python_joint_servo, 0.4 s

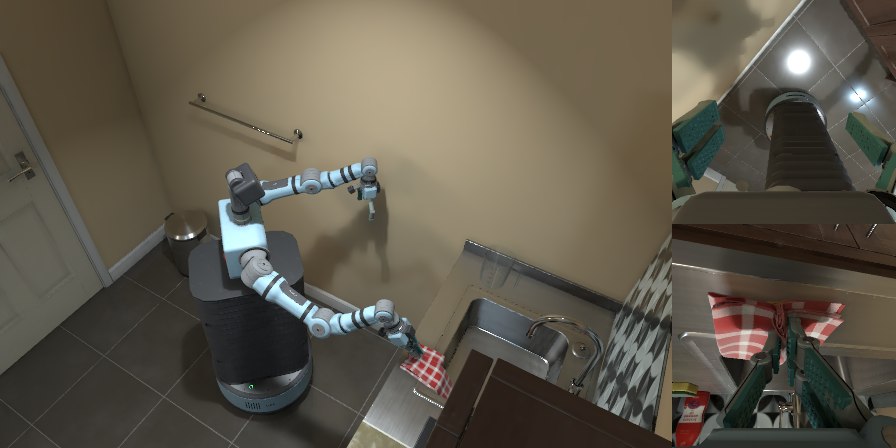R joints 56 41 67 20 -92 13, 537 -557 930, 47 -31 -83, 57 82 2, 5. L joints 101 -14 15 3 -115 15, 535 86 1029, 0 0 -100, 0 -100 0, 120. Torso joints 231. Camera 39 -1401 2523, 17 68 -71, 97 -23 0
right.servo_j([0.970, 0.724, 1.161, 0.345, -1.614, 0.226])
right.gripper.move(0.005)
left.servo_j([1.759, -0.240, 0.264, 0.049, -2.016, 0.257])
left.gripper.move(0.120)
torso.move(0.231)

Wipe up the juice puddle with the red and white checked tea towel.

right.servo_j([1.014, 0.641, 1.126, 0.253, -1.607, 0.234])
right.gripper.move(0.004)
left.servo_j([1.781, -0.240, 0.215, 0.054, -1.988, 0.257])
